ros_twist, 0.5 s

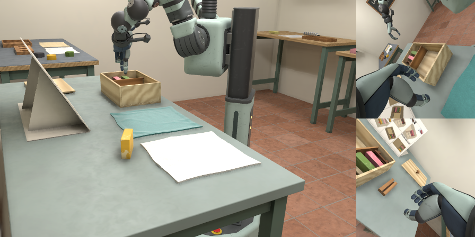R 502 -111 182, 0 0 -100, 73 69 0, 27, tips 13 19 104, 17 59 105, 3 59 105, -10 59 102. L 283 334 166, 0 0 -100, -52 85 0, 46, tips 13 -10 104, 20 -68 105, 5 -69 105, -8 -34 55. Base. Camera -284 1452 423, 29 -90 -34, -95 -31 2

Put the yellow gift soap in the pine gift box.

right_twist: {linear: {x: 0.000, y: 0.000, z: -0.001}, angular: {x: 0.00, y: 0.00, z: 0.00}}
right_gripper: {position: 0.027}
right_thumb: {thumb_x: 0.000, thumb_y: 0.000, thumb_z: 0.000}
right_index: {index_x: 0.000, index_y: 0.000, index_z: 0.000}
right_middle: {middle_x: 0.000, middle_y: 0.000, middle_z: 0.000}
right_ring: {ring_x: 0.000, ring_y: 0.000, ring_z: 0.000}
left_twist: {linear: {x: -0.076, y: 0.157, z: 0.001}, angular: {x: 0.00, y: -0.01, z: 0.69}}
left_gripper: {position: 0.046}
left_thumb: {thumb_x: 0.000, thumb_y: 0.000, thumb_z: 0.000}
left_index: {index_x: 0.000, index_y: 0.000, index_z: 0.000}
left_middle: {middle_x: 0.000, middle_y: 0.000, middle_z: 0.000}
left_ring: {ring_x: 0.000, ring_y: 0.000, ring_z: 0.000}
cmd_vel: {linear: {x: 0.000, y: 0.000}, angular: {z: 0.000}}
